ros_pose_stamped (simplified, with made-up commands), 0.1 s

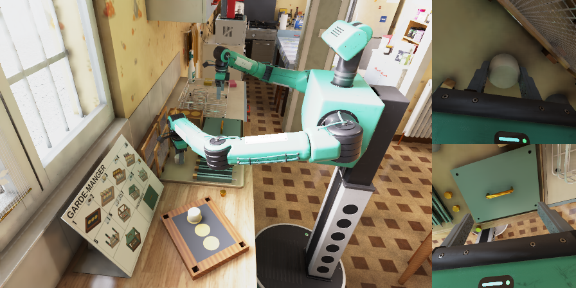R 562 -334 250, 0 0 -100, 0 -100 0, 110. L 701 8 28, -1 0 -100, 57 -82 -1, 49. Base. Camera 371 1026 837, 12 -82 -56, -98 -17 4
right_pose: {position: {x: 0.5616, y: -0.3345, z: 0.2501}, orientation: {x: -1.000, y: 0.000, z: 0.001, w: 0.001}}
right_gripper: {position: 0.1100}
left_pose: {position: {x: 0.7010, y: 0.0083, z: 0.0281}, orientation: {x: -0.955, y: -0.297, z: 0.005, w: 0.002}}
left_gripper: {position: 0.0489}
base: {forward: 0.0000, left: 0.0000, turn_left: 0.000}

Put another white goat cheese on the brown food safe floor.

right_pose: {position: {x: 0.5616, y: -0.3345, z: 0.2501}, orientation: {x: -1.000, y: 0.000, z: 0.001, w: 0.000}}
left_pose: {position: {x: 0.7009, y: 0.0080, z: 0.0387}, orientation: {x: -0.955, y: -0.297, z: 0.005, w: 0.002}}
left_gripper: {position: 0.0443}
